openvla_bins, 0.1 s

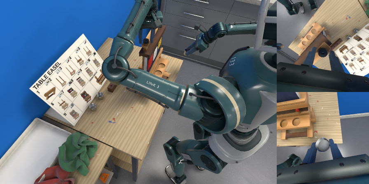R 298 -246 1092, -56 34 75, 26 -79 55, 37. L 33 -228 797, -3 58 82, -99 9 -10, 39. Base. Camera 921, 1 -57 -82

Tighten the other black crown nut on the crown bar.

128 128 128 128 128 128 71 128 128 128 128 124 123 90 128 128 128
